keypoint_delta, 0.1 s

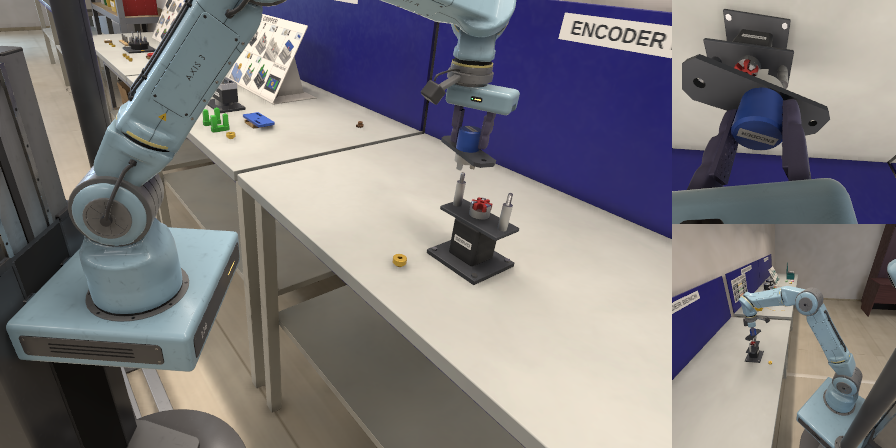R 217 260 758, -1 100 0, -81 -1 59, 37. Base. Camera 497, 2 50 86, 100 -3 0

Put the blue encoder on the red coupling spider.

R522519488499500515504500485
